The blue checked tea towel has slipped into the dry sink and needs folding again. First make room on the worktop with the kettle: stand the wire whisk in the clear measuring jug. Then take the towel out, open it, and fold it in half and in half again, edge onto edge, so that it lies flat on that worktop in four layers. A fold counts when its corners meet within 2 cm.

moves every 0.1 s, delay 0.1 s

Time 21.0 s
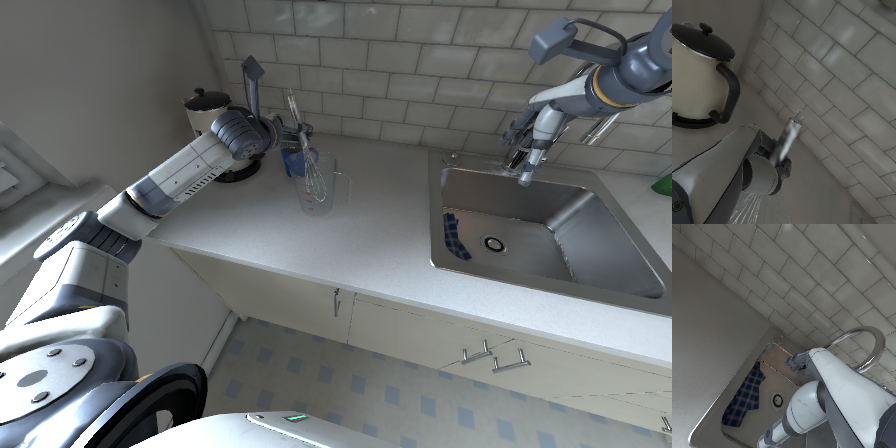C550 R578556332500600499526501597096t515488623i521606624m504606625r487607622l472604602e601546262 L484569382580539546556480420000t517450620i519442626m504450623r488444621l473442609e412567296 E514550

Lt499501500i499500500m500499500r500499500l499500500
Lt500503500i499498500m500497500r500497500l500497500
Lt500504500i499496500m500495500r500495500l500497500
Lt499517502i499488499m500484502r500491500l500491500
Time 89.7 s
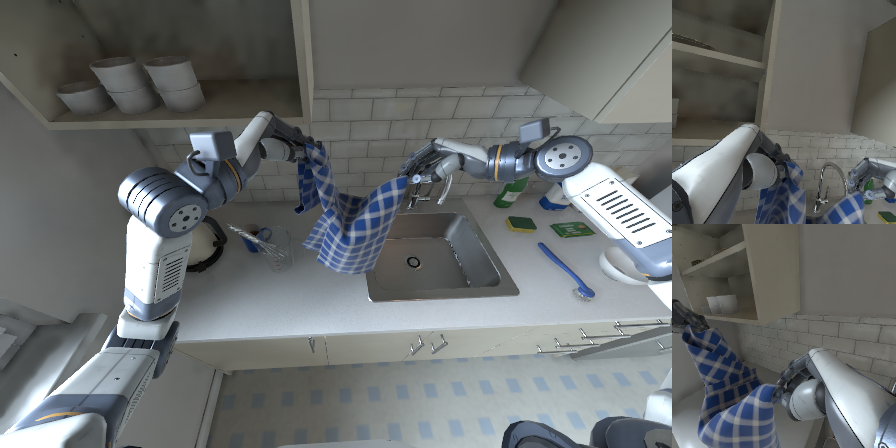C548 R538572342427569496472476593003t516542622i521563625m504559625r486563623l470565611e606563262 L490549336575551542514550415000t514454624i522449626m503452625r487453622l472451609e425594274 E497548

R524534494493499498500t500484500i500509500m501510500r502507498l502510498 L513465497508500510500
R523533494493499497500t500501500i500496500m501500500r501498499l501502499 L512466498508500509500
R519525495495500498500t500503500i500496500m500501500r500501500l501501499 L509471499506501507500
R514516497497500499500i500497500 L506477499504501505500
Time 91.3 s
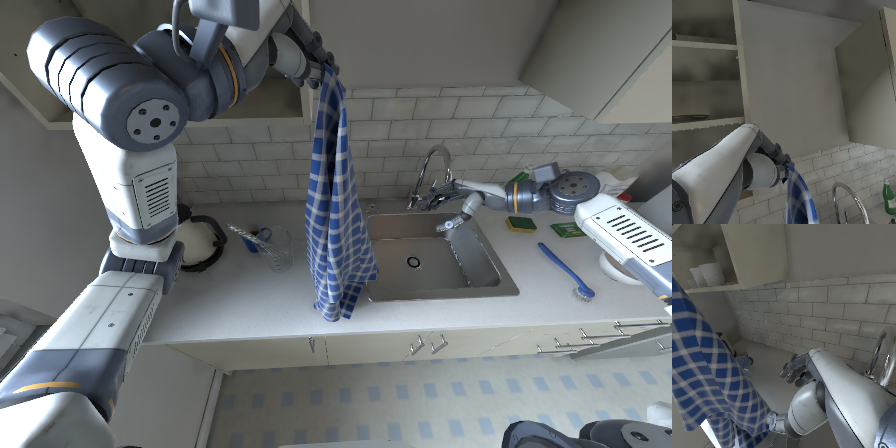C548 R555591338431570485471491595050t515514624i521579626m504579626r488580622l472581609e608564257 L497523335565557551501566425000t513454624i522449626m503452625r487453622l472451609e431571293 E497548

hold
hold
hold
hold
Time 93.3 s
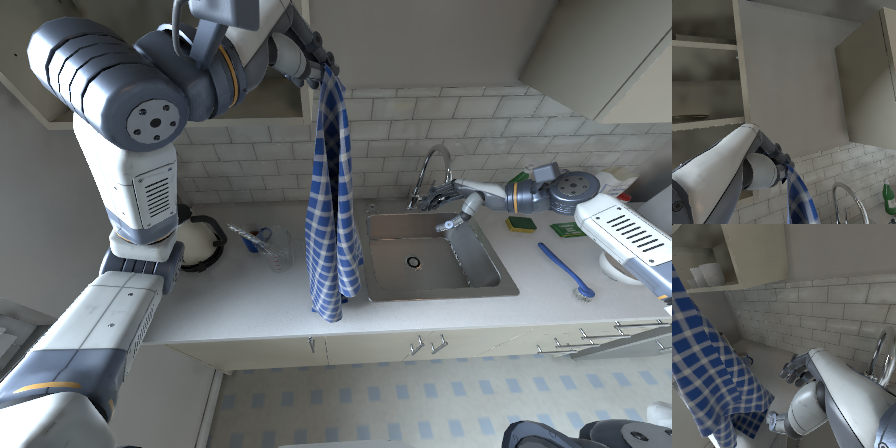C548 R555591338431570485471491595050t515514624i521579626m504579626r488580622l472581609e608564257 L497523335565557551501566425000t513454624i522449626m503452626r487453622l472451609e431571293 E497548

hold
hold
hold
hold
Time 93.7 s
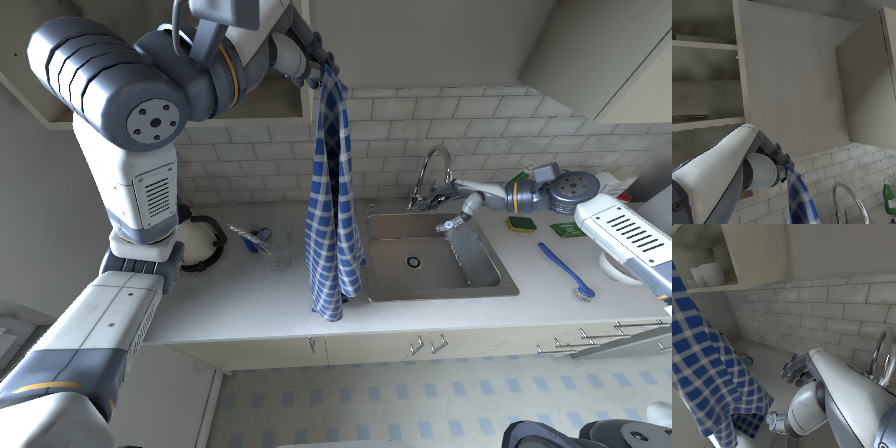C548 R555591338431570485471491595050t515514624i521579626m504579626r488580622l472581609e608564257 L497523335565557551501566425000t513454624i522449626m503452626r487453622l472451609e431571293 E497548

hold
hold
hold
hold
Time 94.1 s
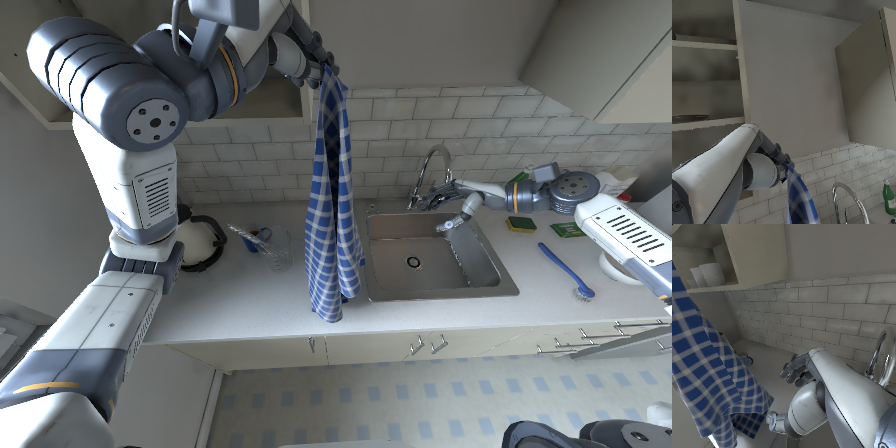C548 R555591338431570485471491595050t515514624i521579626m504579626r488580622l472581609e608564257 L497523335565557551501566425000t513454624i522449626m503452626r487453622l472451609e431571293 E497548

hold
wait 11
L500496500501500501500
L500491499503500503500
L501487498504501504500
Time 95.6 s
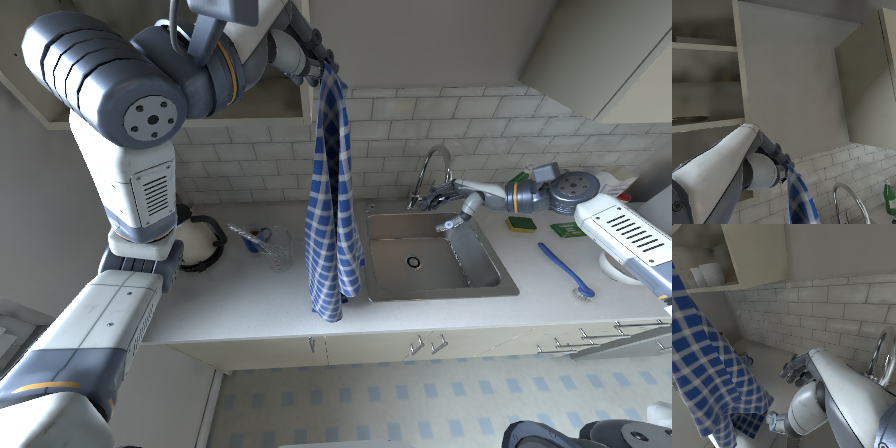C548 R555591338431570485471491595050t515514624i521579626m504579626r488580622l472581609e608564257 L497521335564557552500567426000t513454624i522449626m503452626r487453622l472451609e431569294 E497548

L500484497505501505500
L500479496506501506500
L500476495507501506500
L500475495508501507500
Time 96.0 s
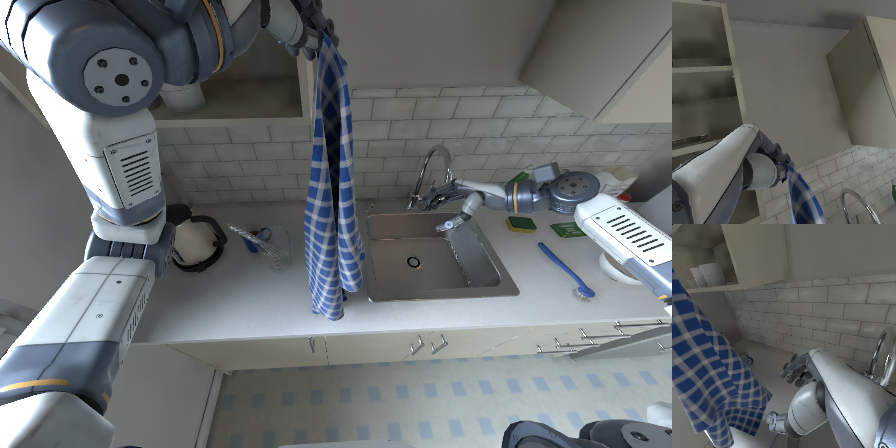C548 R555591338431570485471491595050t515514624i521579626m504579626r488580622l472581609e608564257 L496513334560557555494573431000t513454624i522449626m503452626r487453622l472451609e431563296 E497548

L500473495509501508500
L499472495509501508500
L499472495509501508500
L499472495509501508500
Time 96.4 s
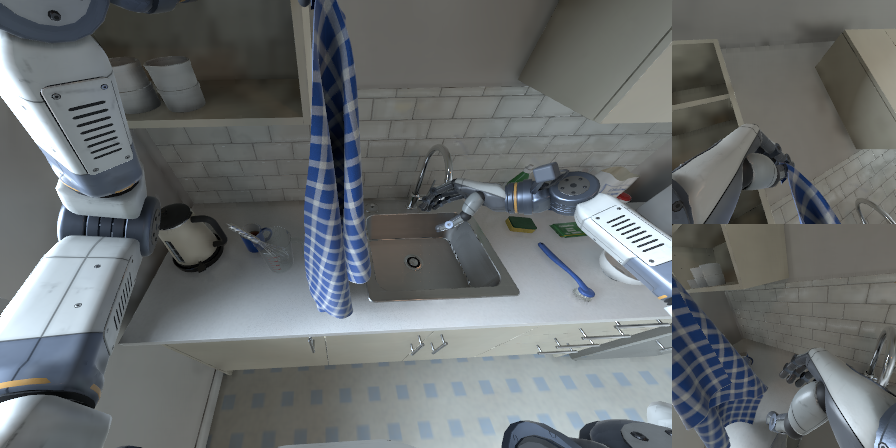C548 R555591338431570485471491595050t515514624i521579626m504579626r488580622l472581609e607564257 L496502332554557562484579441000t513454624i522449626m503452626r487453622l472451609e430553297 E497548

L500472495509501508500
L500473495509501507500
L500472495509501507500
L500471495509502508500
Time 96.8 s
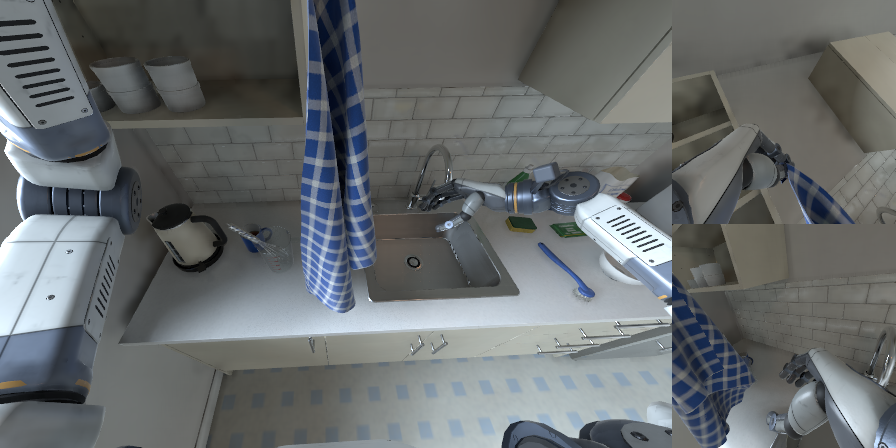C548 R555591338431570485471491595050t515514624i521579626m504579626r488580622l472581609e607564257 L496490330549554569474584453000t513454624i522449626m503452626r487453622l472451609e431542297 E497548

L499473495509502508500
L499475495509501507500
L500477496508501506500
L500480496506501506500
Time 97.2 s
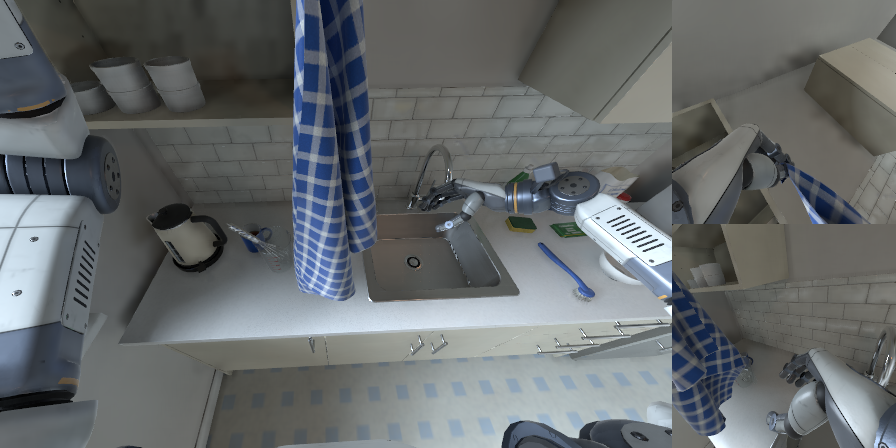C548 R555591338431570485471491595050t515514624i521579626m504579626r488580622l472581609e608564257 L495477328544549575462586466000t513454624i522449626m503452626r487453622l472451609e432531296 E497548

L500484497505500505500
L500487498504500504500
L500491499503501503500
L500495499502500501500
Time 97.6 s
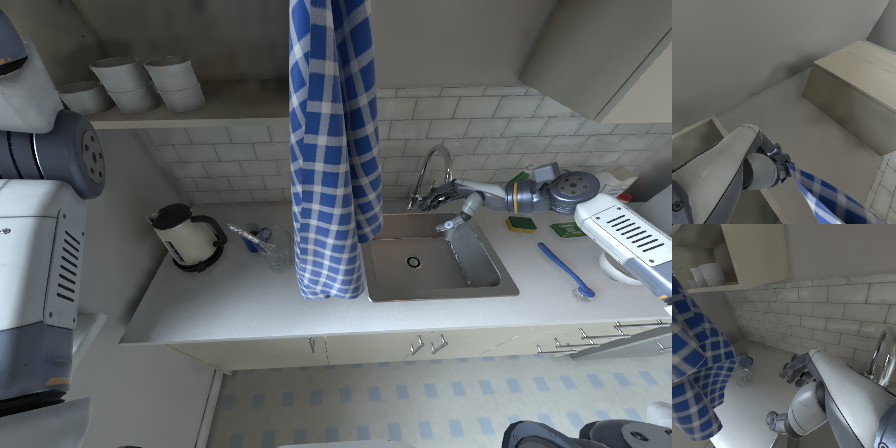C548 R555591338431570485471491595050t515514624i521579626m504579626r488580622l472581609e607564257 L495471327541548578456585471000t513454624i522449626m503452626r487453622l472451609e432527295 E497548

L500499500501500500500
hold
hold
hold
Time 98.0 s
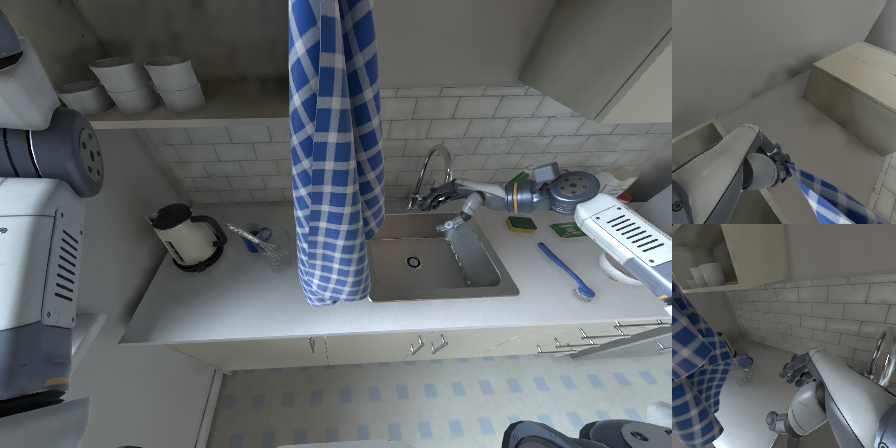C548 R555591338431570485471491595050t515514624i521579626m504579626r488580622l472581609e608564257 L495470327541547578456585472000t513454624i522449626m503452626r487453622l472451609e432526295 E497548

hold
hold
hold
hold
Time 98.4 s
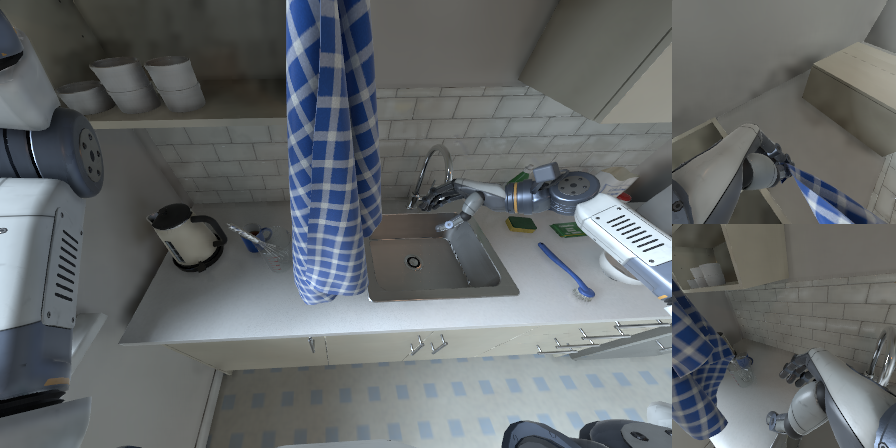C548 R555591338431570485471491595050t515514624i521579626m504579626r488580622l472581609e608564257 L495470327541547578456585472000t513454624i522449626m503452626r487453622l472451609e432526295 E497548

hold
hold
hold
hold
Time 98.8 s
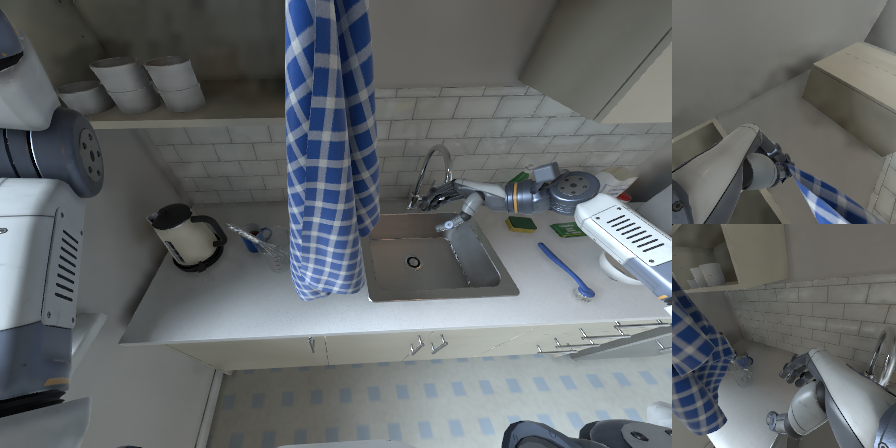C548 R555591338431570485471491595050t515514624i521579626m504579626r488580622l472581609e607564257 L495470327541547578456585472000t513454624i522449626m503452626r487453622l472451609e432526295 E497548

hold
hold
hold
hold
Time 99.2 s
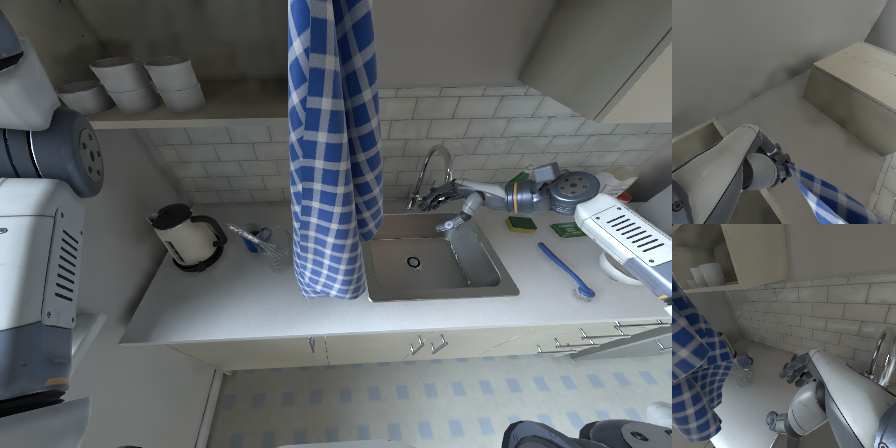C548 R555591338431570485471491595050t515514624i521579626m504579626r488580622l472581609e607564257 L495470327541547578456585472000t513454624i522449626m503452626r487453622l472451609e432526295 E497548

hold
hold
hold
hold
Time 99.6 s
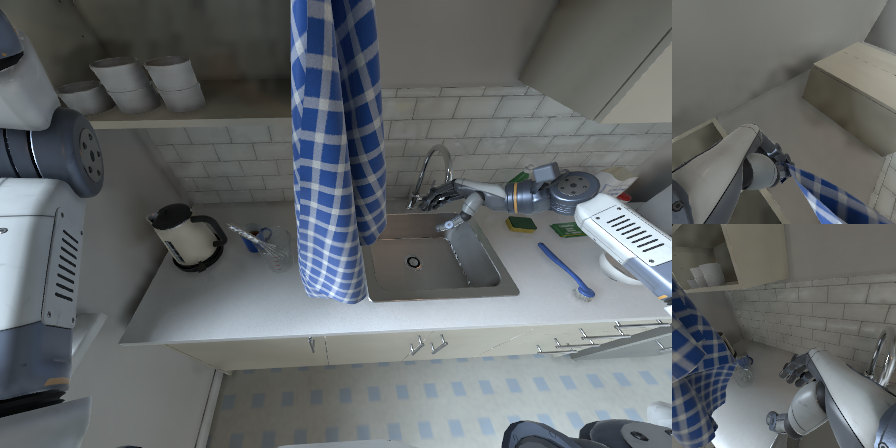C548 R555591338431570485471491595050t515514624i521579626m504579626r488580622l472581609e607564257 L495470327541547578456585472000t513454624i522449626m503452626r487453622l472451609e432526295 E497548

hold
hold
hold
hold
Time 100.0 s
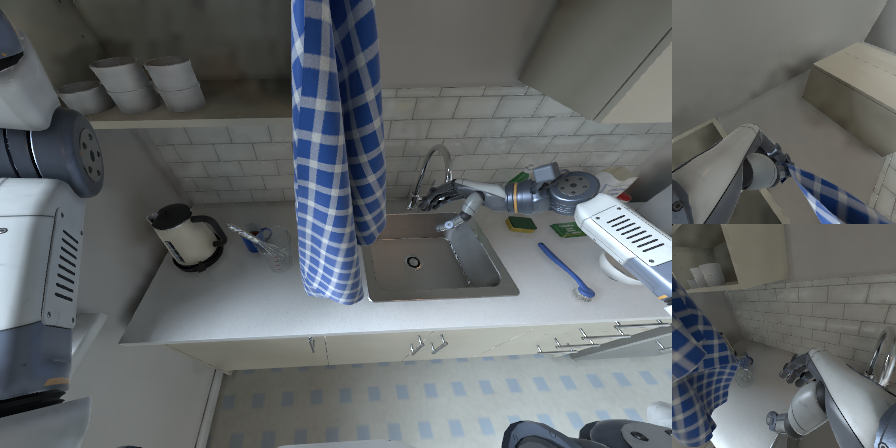C548 R555591338431570485471491595050t515514624i521579626m504579626r488580622l472581609e607564257 L495470327541547578456585472000t513454624i522449626m503452626r487453622l472451609e432526295 E497548

hold
hold
hold
hold
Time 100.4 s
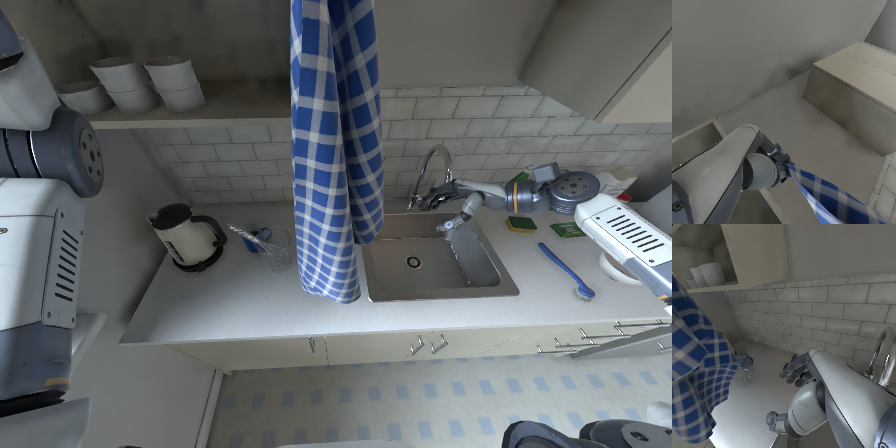C548 R555591338431570485471491595050t515514624i521579626m504579626r488580622l472581609e607564257 L495470327541547578456585472000t513454624i522449626m503452626r487453622l472451609e432526295 E497548

hold
hold
hold
hold
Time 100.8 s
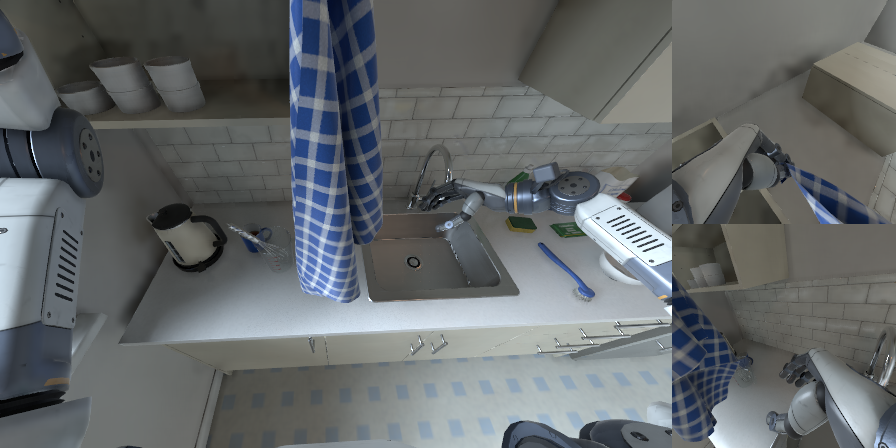C548 R555591338431570485471491595050t515514624i521579626m504579626r488580622l472581609e607564257 L495470327541547578456585472000t513454624i522449626m503452626r487453622l472451609e432526295 E497548

hold
hold
hold
hold
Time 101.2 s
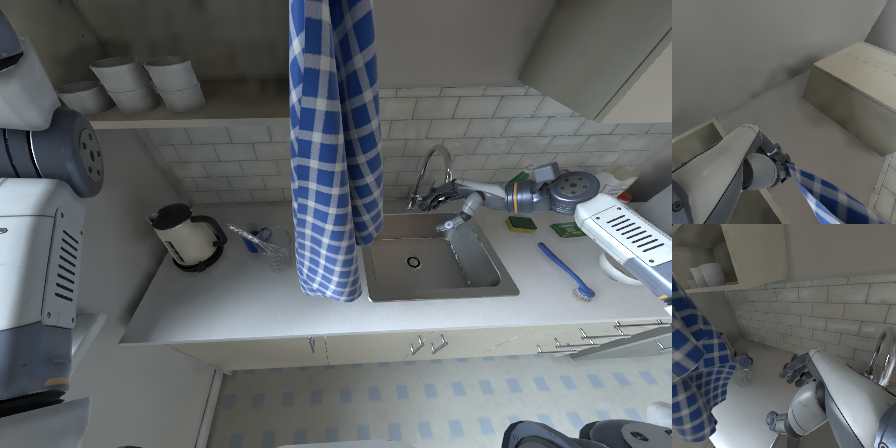C548 R555591338431570485471491595050t515514624i521579626m504579626r488580622l472581609e607564257 L495470327541547578456585472000t513454624i522449626m503452626r487453622l472451609e432526295 E497548

hold
hold
hold
hold
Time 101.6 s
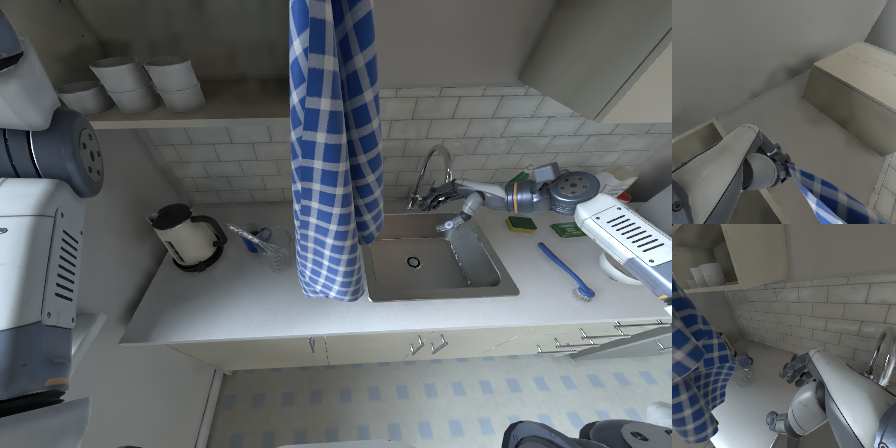C548 R555591338431570485471491595050t515514624i521579626m504579626r488580622l472581609e607564257 L495470327541547578456585472000t513454624i522449626m503452626r487453622l472451609e432526295 E497548

hold
hold
hold
hold
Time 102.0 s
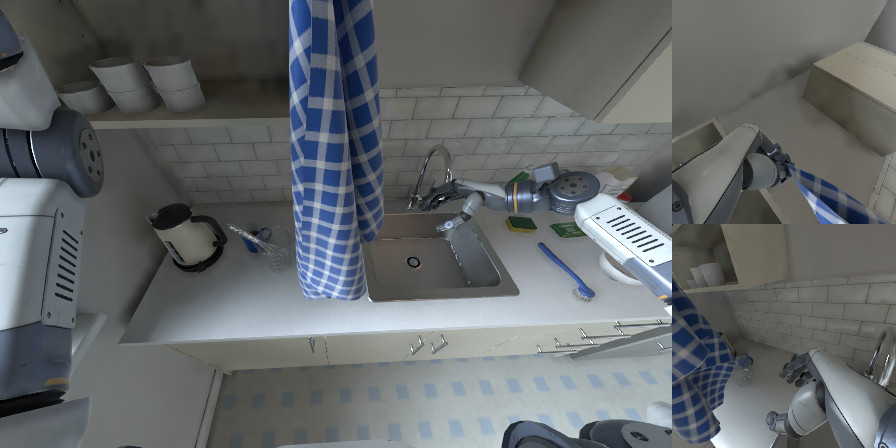C548 R555591338431570485471491595050t515514624i521579626m504579626r488580622l472581609e607564257 L495470327541547578456585472000t513454624i522449626m503452626r487453622l472451609e432526295 E497548

hold
hold
hold
hold
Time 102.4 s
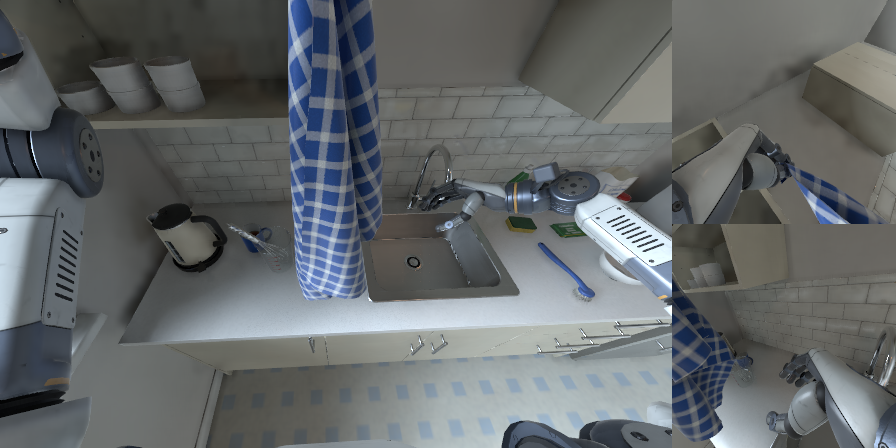C548 R555591338431570485471491595050t515514624i521579626m504579626r488580622l472581609e607564257 L495470327541547578456585472000t513454624i522449626m503452626r487453622l472451609e432526295 E497548

hold
hold
hold
hold
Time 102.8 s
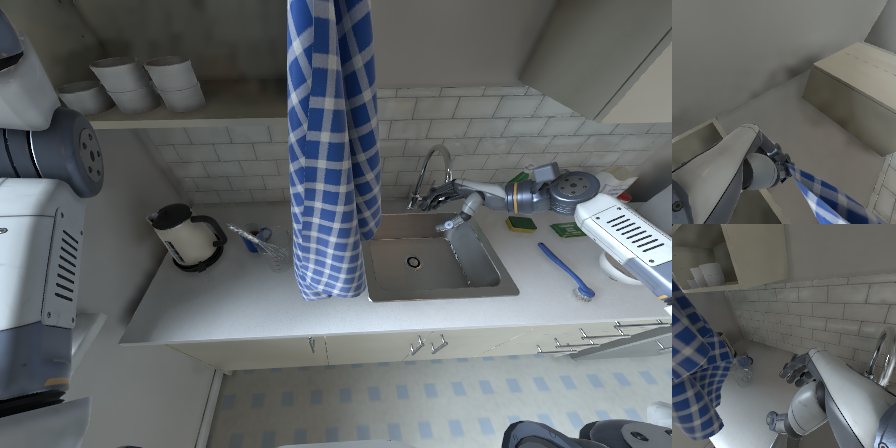C548 R555591338431570485471491595050t515514624i521579626m504579626r488580622l472581609e607564257 L495470327541547578456585472000t513454624i522449626m503452626r487453622l472451609e432526295 E497548

hold
hold
hold
hold
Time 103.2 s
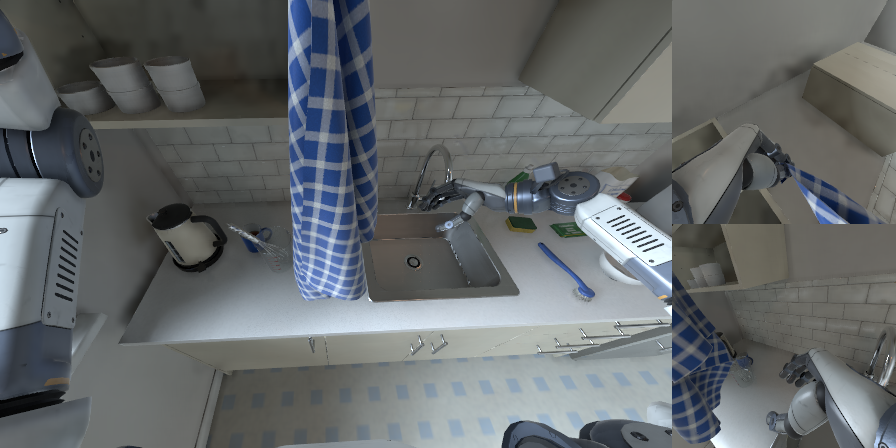C548 R555591338431570485471491595050t515514624i521579626m504579626r488580622l472581609e607564257 L495470327541547578456585472000t513454624i522449626m503452626r487453622l472451609e432526295 E497548

hold
hold
hold
hold
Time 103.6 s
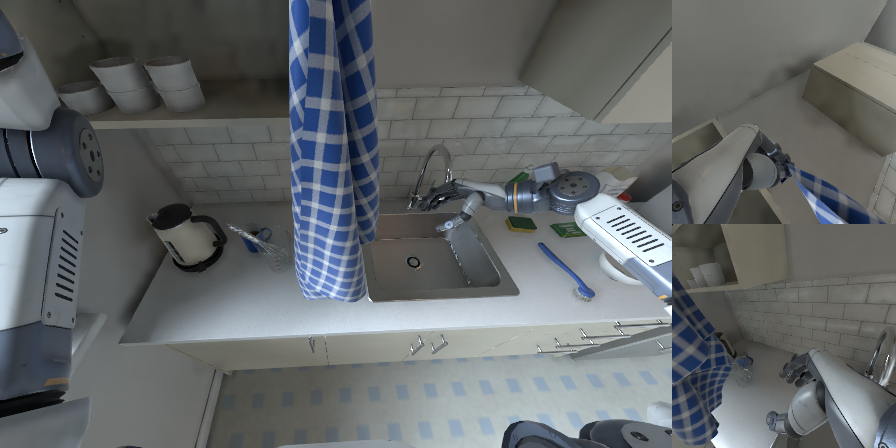C548 R555591338431570485471491595050t515514624i521579626m504579626r488580622l472581609e607564257 L495470327541547578456585472000t513454624i522449626m503452626r487453622l472451609e432526295 E497548

hold
hold
hold
hold
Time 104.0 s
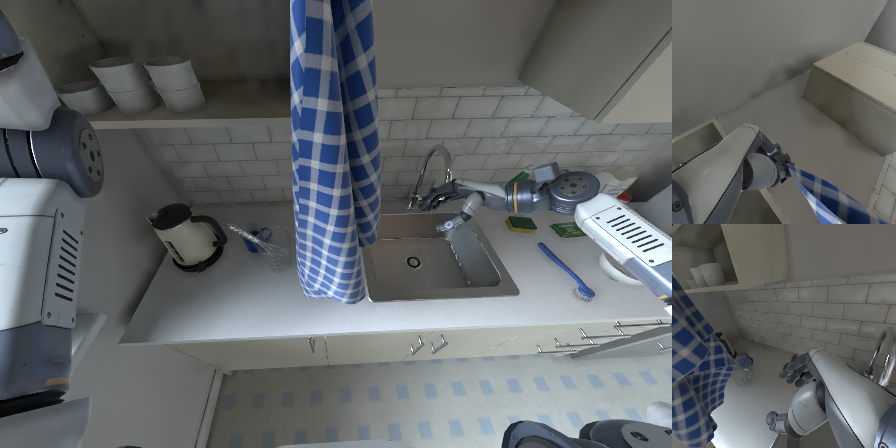C548 R555591338431570485471491595050t515514624i521579626m504579626r488580622l472581609e607564257 L495470327541547578456585472000t513454624i522449626m503452626r487453622l472451609e432526295 E497548

hold
hold
hold
hold
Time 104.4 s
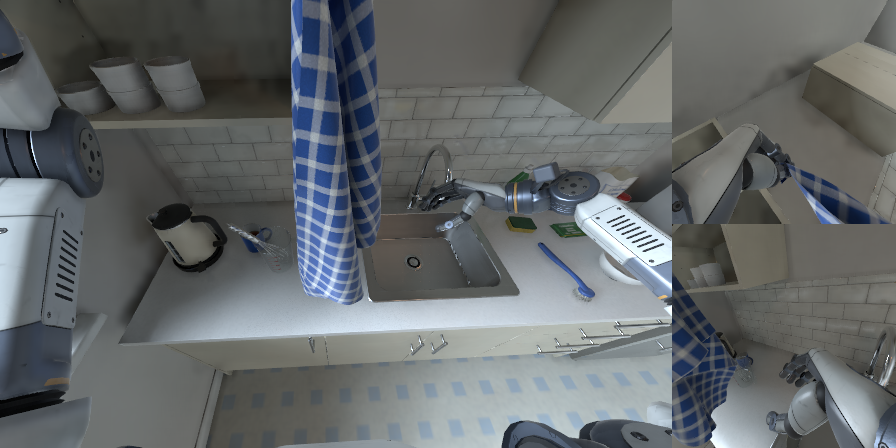C548 R555591338431570485471491595050t515514624i521579626m504579626r488580622l472581609e607564257 L495470327541547578456585472000t513454624i522449626m503452626r487453622l472451609e432526295 E497548

hold
hold
hold
hold
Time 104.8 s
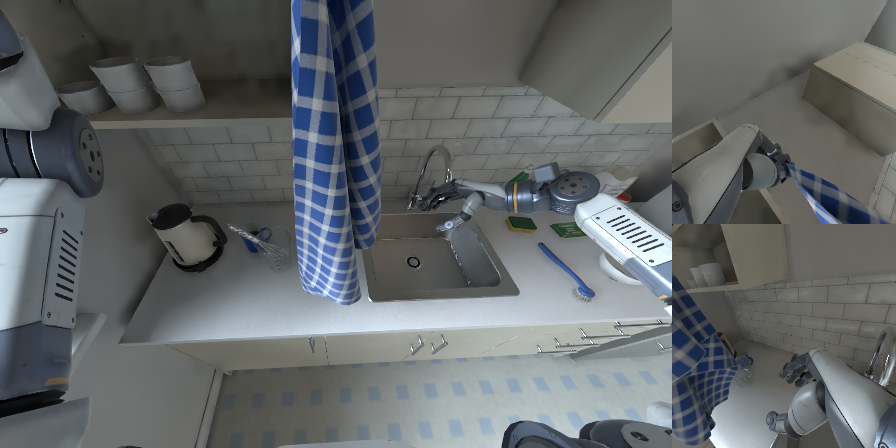C548 R555591338431570485471491595050t515514624i521579626m504579626r488580622l472581609e607564257 L495470327541547578456585472000t513454624i522449626m503452626r487453622l472451609e432526295 E497548

hold
hold
hold
hold
hold
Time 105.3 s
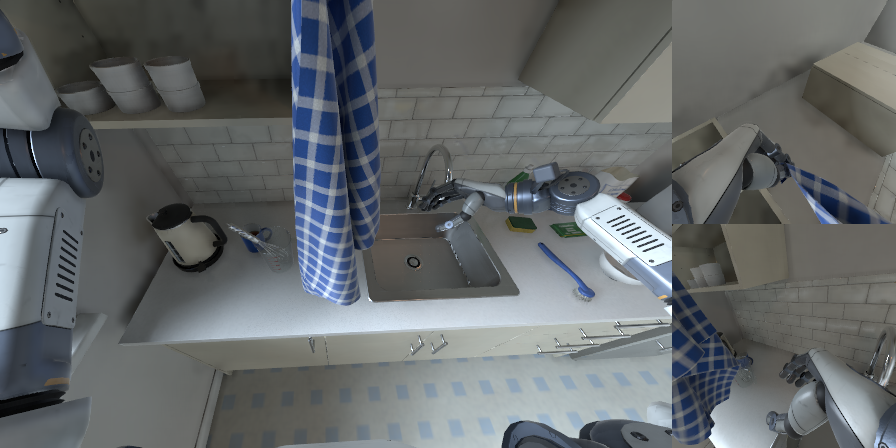C548 R555591338431570485471491595050t515514624i521579626m504579626r488580622l472581609e607564257 L495470327541547578456585472000t513454624i522449626m503452626r487453622l472451609e432526295 E497548

hold
hold
hold
hold
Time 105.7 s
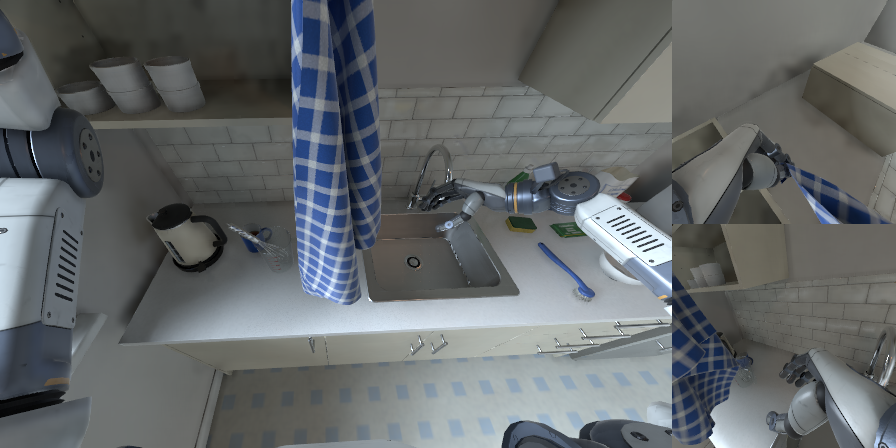C548 R555591338431570485471491595050t515514624i521579626m504579626r488580622l472581609e607564257 L495470327541547578456585472000t513454624i522449626m503452626r487453622l472451609e432526295 E497548

hold
hold
hold
hold
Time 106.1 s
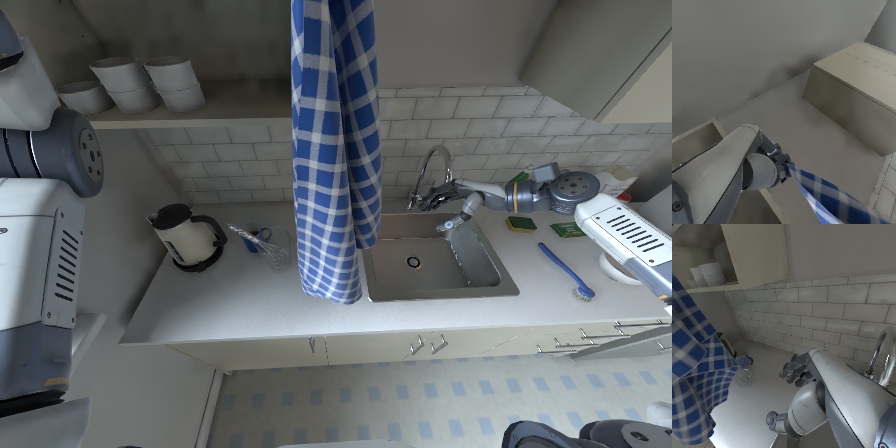C548 R555591338431570485471491595050t515514624i521579626m504579626r488580622l472581609e607564257 L495470327541547578456585472000t513454624i522449626m503452626r487453622l472451609e432526295 E497548

hold
hold
hold
hold
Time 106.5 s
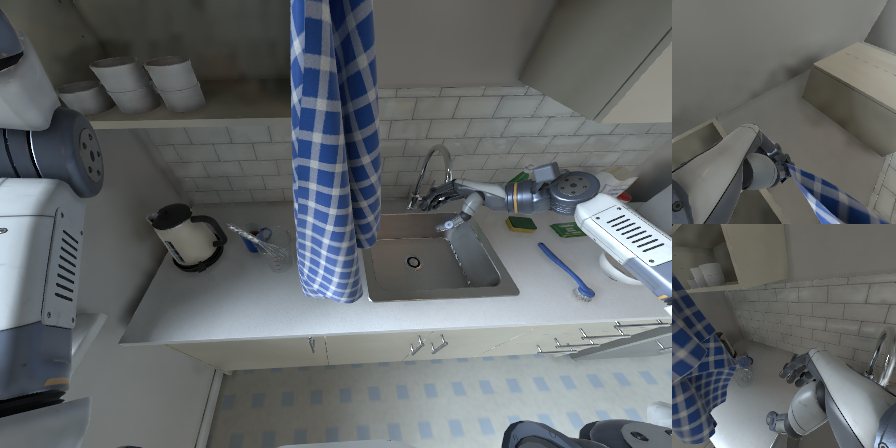C548 R555591338431570485471491595050t515514624i521579626m504579626r488580622l472581609e607564257 L495470327541547578456585472000t513454624i522449626m503452626r487453622l472451609e432526295 E497548

hold
hold
hold
hold
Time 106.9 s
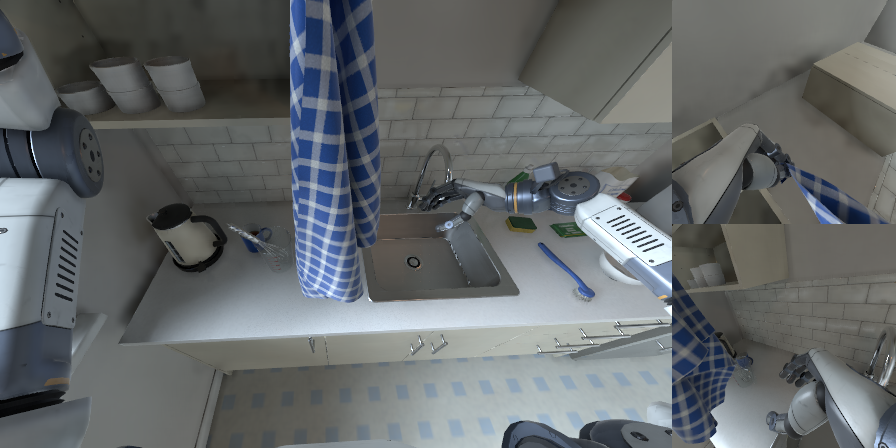C548 R555591338431570485471491595050t515514624i521579626m504579626r488580622l472581609e607564257 L495470327541547578456585472000t513454624i522449626m503452626r487453622l472451609e432526295 E497548

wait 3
R500498500 L500497500
R500492500e500491500 L500491500e499490500
R500483500e500482500 L500483499e499482500
R500477500e500478500 L500477499e500477500
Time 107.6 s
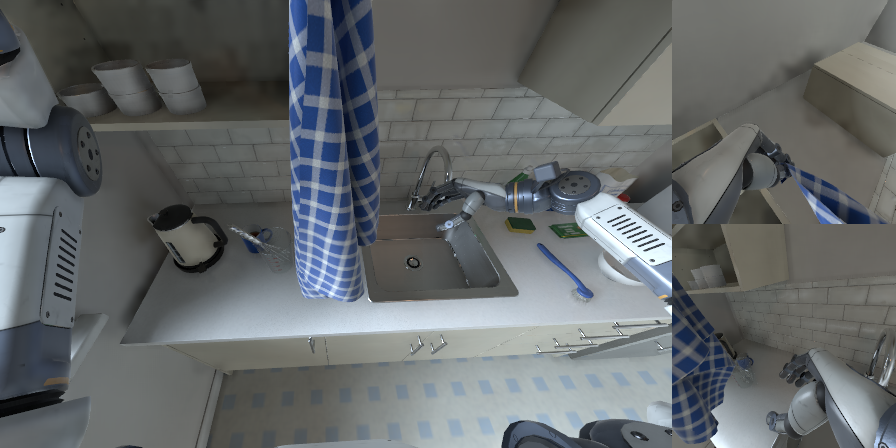C548 R555591338431570485471491595050t515514624i521579626m504579626r488580622l472581609e607565256 L495470327541547578456585472000t513454624i522449626m503452626r487453622l472451609e432527294 E497548

R500475500e500478500 L500475500e501476499
R500476500e500478500 L500476500e501476499
R500482500e500480500 L500482500e500481500
R500490500e500486500 L500489500e499488501
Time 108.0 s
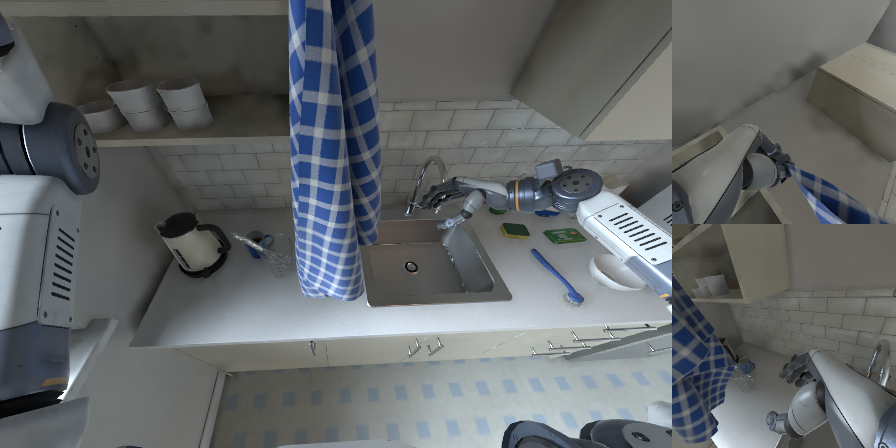C548 R555590338431570485471491595050t515514624i521579626m504579626r488580622l472581609e608565257 L495469327541547578456585472000t513454624i522449626m503452626r487453622l472451609e432526294 E497548

hold
hold
hold
hold
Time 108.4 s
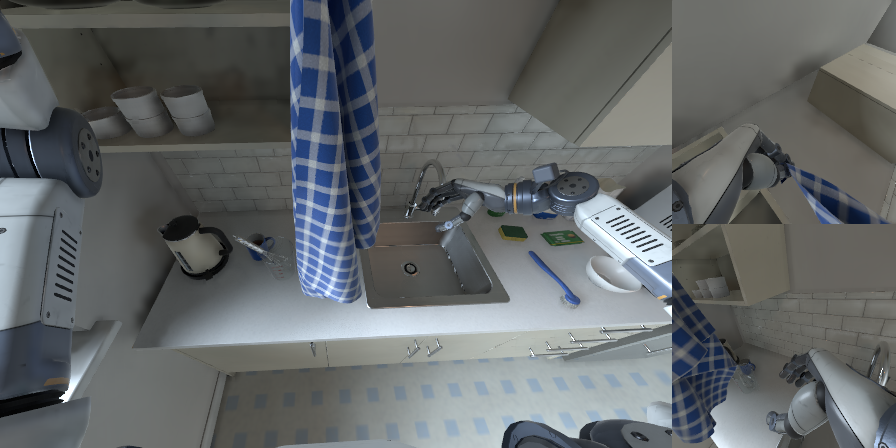C548 R555592338431570485471491595050t515514624i521579626m504579626r488580622l472581609e607564257 L495470327541547578456585472000t513454624i522449626m503452626r487453622l472451609e432526294 E497548

L500500499
hold
hold
hold
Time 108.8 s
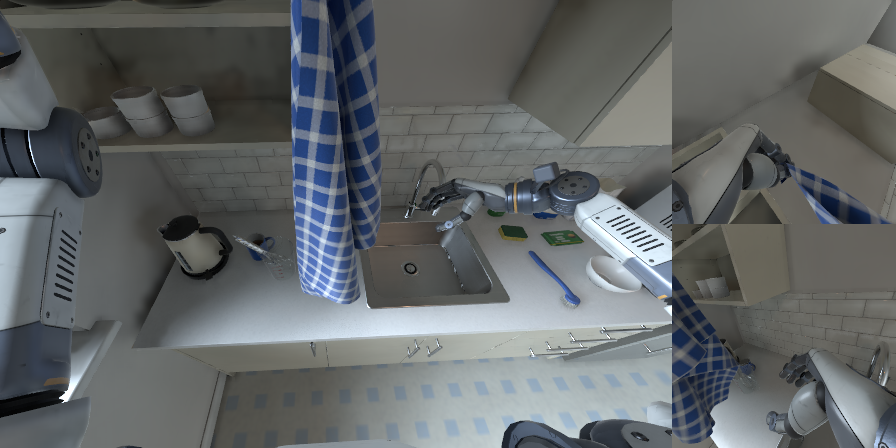C548 R555591338431570485471491595050t515514624i521579626m504579626r488580622l472581609e607564257 L495470327541547578456585472000t513454624i522449626m503452626r487453622l472451609e432526295 E497548

L499501501498498499500
L498502501497495498500
L498504500496493497500
L497505500495492497500
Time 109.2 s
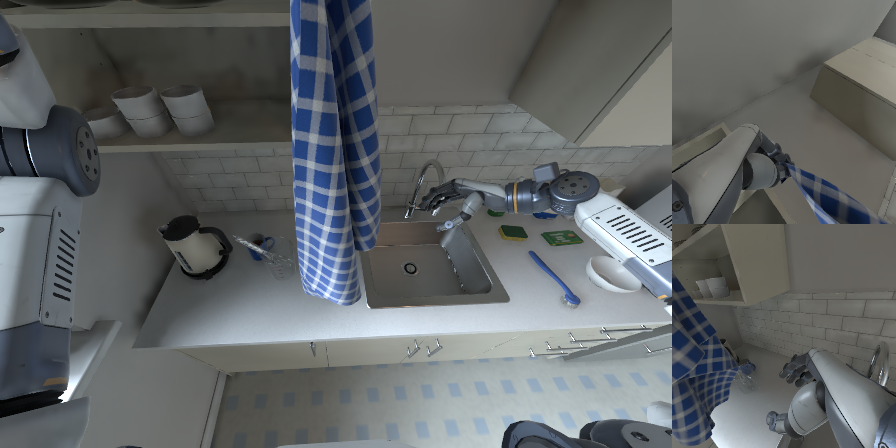C548 R555591338431570485471491595050t515514624i521579626m504579626r488580622l472581609e608564257 L494471328538548579459585467000t513454624i522449626m503452626r487453622l472451609e432526294 E497548

L497505501494490496500
L496505501493490496500
L496506501493490496500
L496506502494489496500
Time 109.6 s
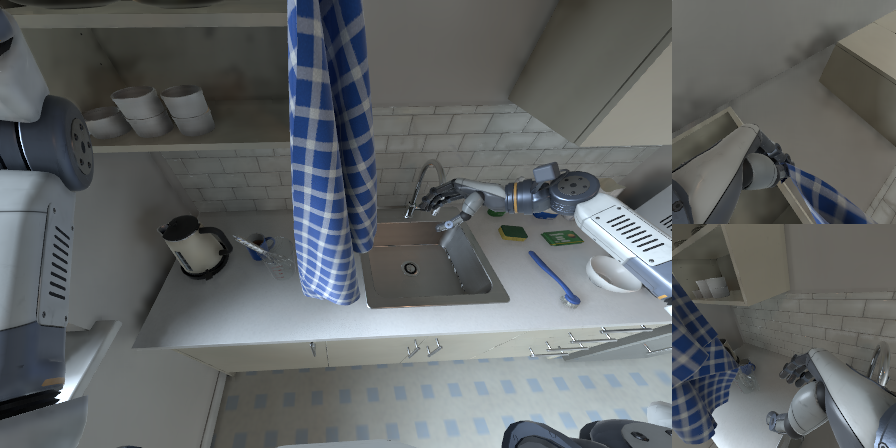C548 R555591338431570485471491595050t515514624i521579626m504579626r488580622l472581609e607564257 L492474328530554579470584454000t513454624i522448626m503452626r487453622l472451609e433523294 E497548

L496506502493489496500
L497505501493490496500
L496506501493489496500
L496506502493489496500
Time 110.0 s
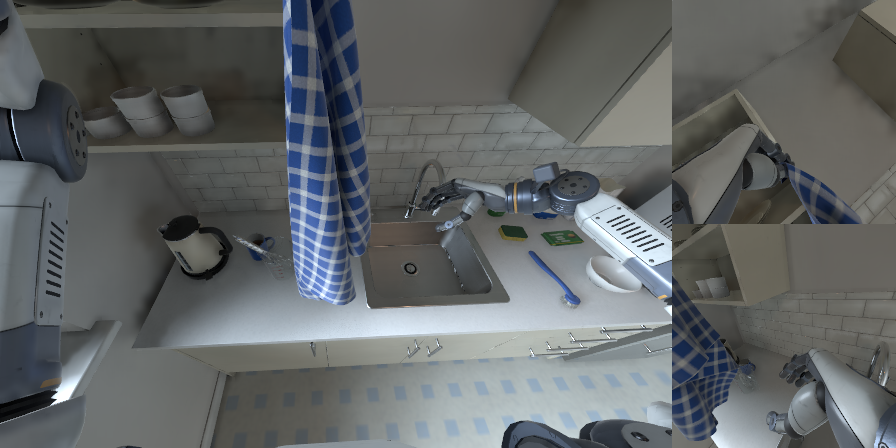C548 R555591338431570485471491595050t515514624i521579626m504579626r488580622l472581609e607564257 L490477329521560577483580442000t514454624i522448626m503452625r487453622l472451609e435520293 E497548

L496505502494490495500
L497508502494490496500
L496506502493489496500e503490496
L496506502493489496500e499487493
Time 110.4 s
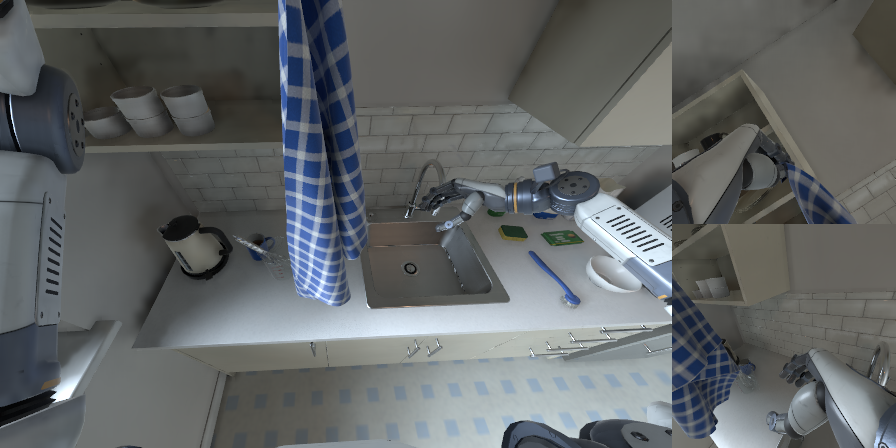C548 R555591338431570485471491595050t515514624i521579626m504579626r488580622l472581609e607564257 L488480329513566574498574433000t514454624i522448626m503453625r487453622l472451609e438517292 E497548

L495505502493489495500t507459475e498487492
L500501500499500500500
hold
hold
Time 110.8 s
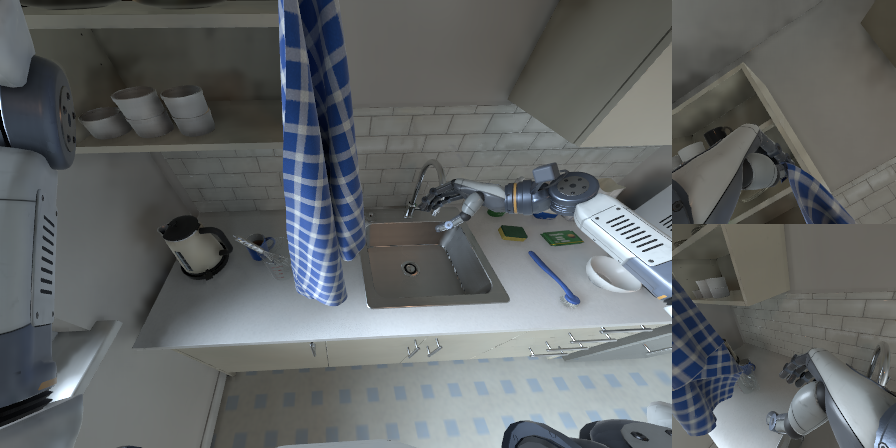C548 R555592338431570485471491595050t515514624i521579626m504579626r488580622l472581609e608564257 L488480330512568572501573431000t514454624i522448626m503453625r487453622l472451609e438515291 E497548

hold
L500500500
hold
hold
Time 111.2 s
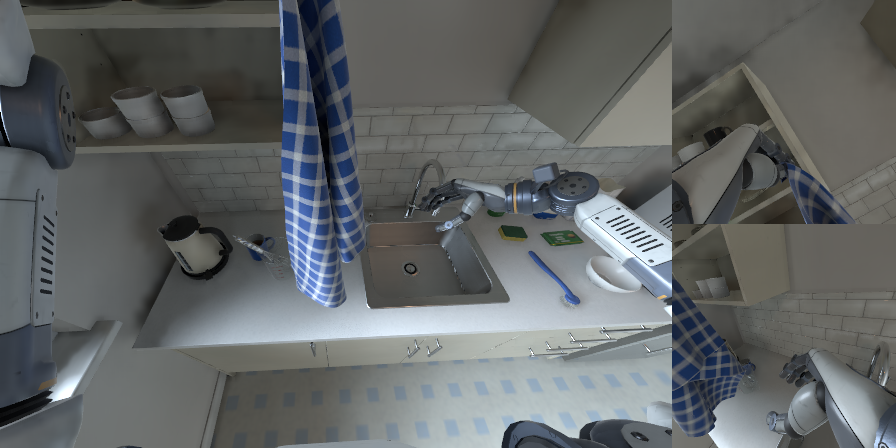C548 R555592338431570485471491595050t515514624i521579626m504579626r488580622l472581609e607564257 L488480330512568572501573431000t514454624i522448626m503453625r487453622l472451609e438515291 E497548

hold
hold
hold
hold
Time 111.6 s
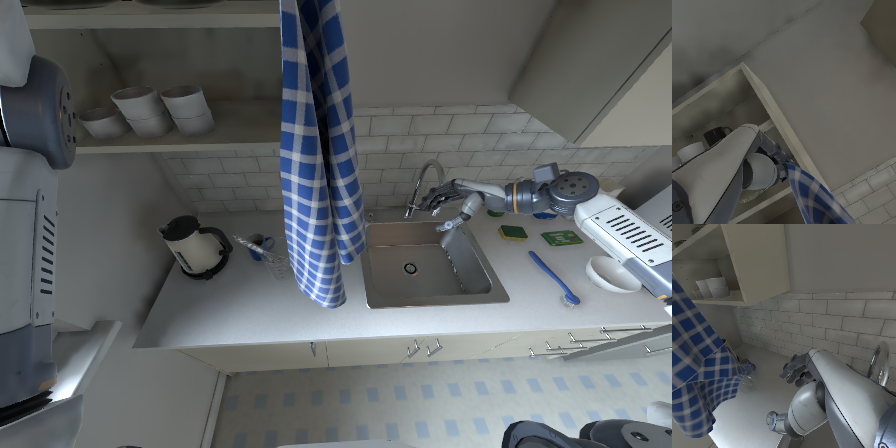C548 R555592338431570485471491595050t515514624i521579626m504579626r488580622l472581609e607564257 L488481330512568572501573431000t514454624i522448626m503453625r487453622l472451609e438515291 E497548

hold
hold
hold
hold
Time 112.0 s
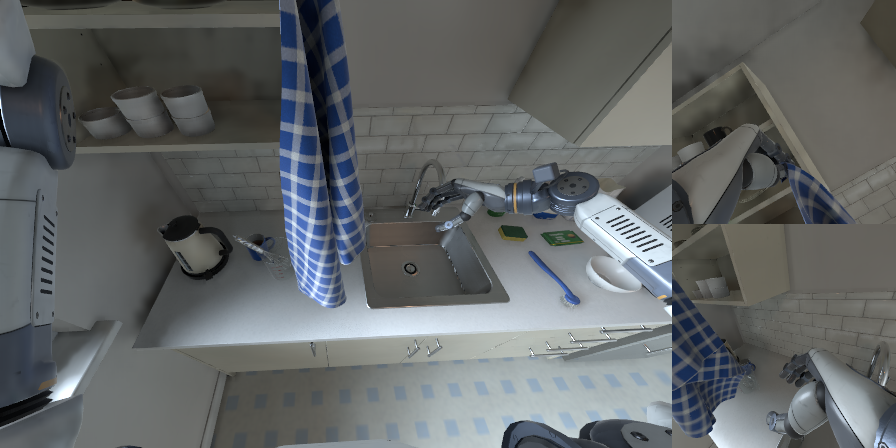C548 R555592338431570485471491595050t515514624i521579626m504579626r488580622l472581609e607564257 L488481330512568572501573431000t514454624i522448626m503453625r487453622l472451609e438515291 E497548

hold
hold
hold
hold
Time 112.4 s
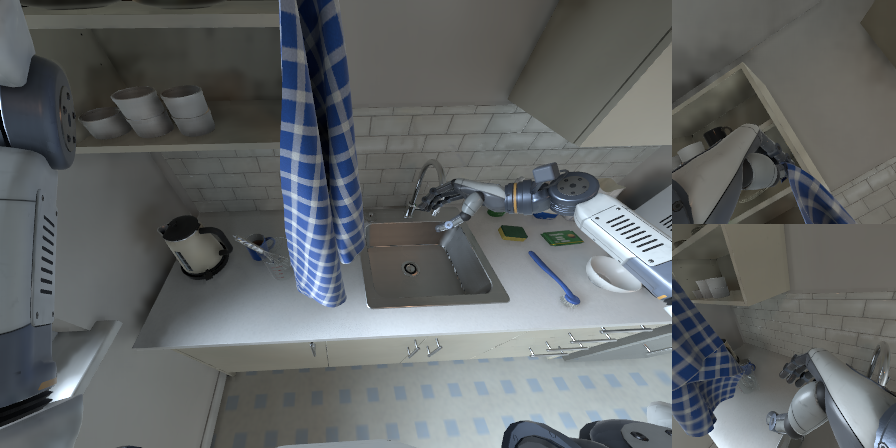C548 R555592338431570485471491595050t515514624i521579626m504579626r488580622l472581609e607564257 L488481330512568572501573431000t514454624i522448626m503453625r487453622l472451609e438515291 E497548

hold
hold
hold
hold
